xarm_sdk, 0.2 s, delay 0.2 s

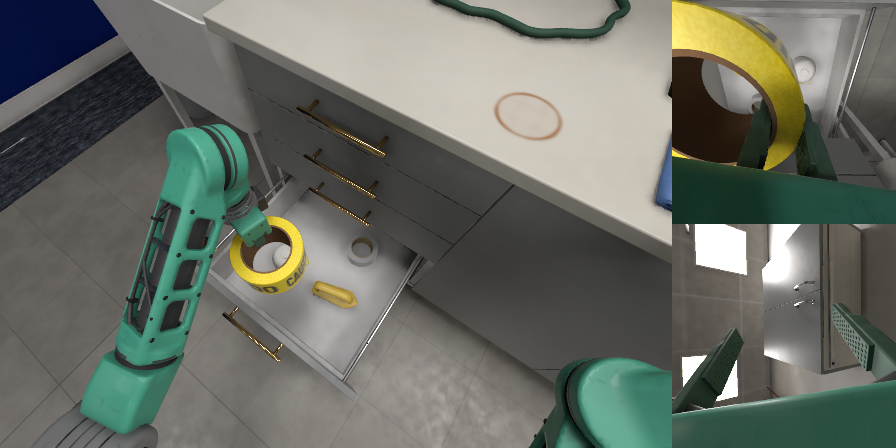R 416 -363 891, 34 -60 73, 73 -33 -60, 104. L 392 270 487, 0 0 -100, 40 92 0, 23. Base. Head 26 64. Camera 255 27 1022, 39 19 -90, 43 -90 0
right.set_servo_cartesian([415.7, -363.3, 890.7, -39.7, 18.9, -129.2])
right.set_gripper_position(850)
left.set_servo_cartesian([391.8, 270.4, 487.5, -179.8, -0.1, 156.3])
left.set_gripper_position(186)
base.move(0.0, 0.0, 0.0)
head.move(25.8, 64.1)

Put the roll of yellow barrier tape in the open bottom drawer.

right.set_servo_cartesian([416.1, -363.2, 890.5, -39.7, 19.0, -129.2])
left.set_servo_cartesian([397.3, 267.6, 459.9, -179.6, 0.3, 142.9])
left.set_gripper_position(0)
head.move(25.7, 64.1)
